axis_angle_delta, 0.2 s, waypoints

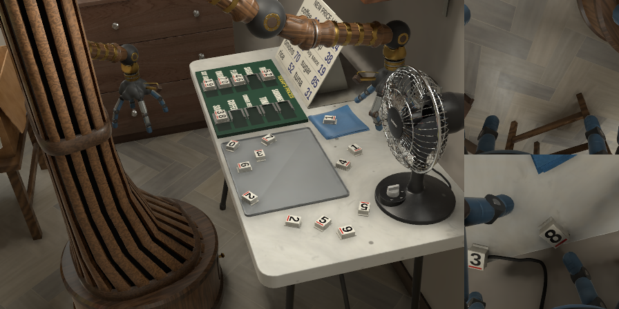R 807 -400 782, 1 -6 -100, 98 18 0, 94, tips 0 -57 179, 145 0 159, 0 57 179, -146 0 157. L 198 419 567, 0 0 -100, 0 -100 0, 195, tips 0 110 179, 110 0 179, 0 -110 179, -110 0 179. Base. Camera -242 -1572 1774, 31 75 -58, 90 -44 -8

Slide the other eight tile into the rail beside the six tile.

right position: 0.1 0.1 0.1; gripper: 9.4; thumb: 0.0 0.1 0.0; index: 0.1 0.0 -0.1; middle: 0.0 0.0 0.0; ring: 0.0 0.0 0.0
left position: 0.0 0.0 0.0
base: 0.0 0.0 0.0
